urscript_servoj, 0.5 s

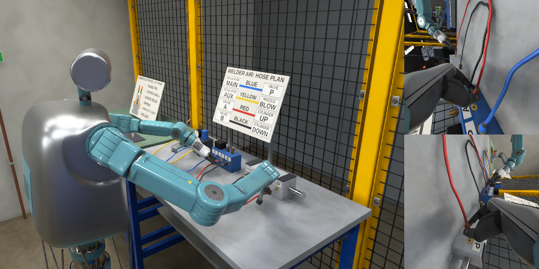R joints 55 50 -49 76 100 -46 -104, 628 -299 902, 67 0 -74, -1 100 0, 1, tips 15 36 124, 16 60 125, 7 45 62. L joints 69 28 -74 83 60 -35 -50, 628 52 901, 67 0 -74, 0 100 0, 2, tips 16 -35 124, 16 -59 126, 7 -45 63. Torso joints 301. Base. Camera -195 -1062 1534, 53 78 -34, 82 -57 -2
servoj([0.9679, 0.8778, -0.8633, 1.3269, 1.7499, -0.8069, -1.8092]) # right
rq_move(252) # right
set_thumb([0.015, 0.036, 0.124]) # right
set_index([0.016, 0.060, 0.125]) # right
set_middle([0.007, 0.045, 0.062]) # right
servoj([1.2083, 0.4947, -1.2966, 1.4559, 1.0487, -0.6066, -0.8710]) # left
rq_move(251) # left
set_thumb([0.016, -0.035, 0.124]) # left
set_index([0.016, -0.059, 0.126]) # left
set_middle([0.007, -0.045, 0.063]) # left
set_torso([0.301])
set_base([0.000, 0.000, 0.0000])

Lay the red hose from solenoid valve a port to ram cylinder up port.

servoj([0.9989, 0.8337, -0.8584, 1.2427, 1.7588, -0.8401, -1.8472]) # right
rq_move(255) # right
set_thumb([0.016, 0.044, 0.122]) # right
set_index([0.017, 0.053, 0.123]) # right
servoj([1.2283, 0.4838, -1.3060, 1.3935, 1.1270, -0.5875, -0.9478]) # left
rq_move(255) # left
set_thumb([0.016, -0.045, 0.121]) # left
set_index([0.017, -0.050, 0.124]) # left
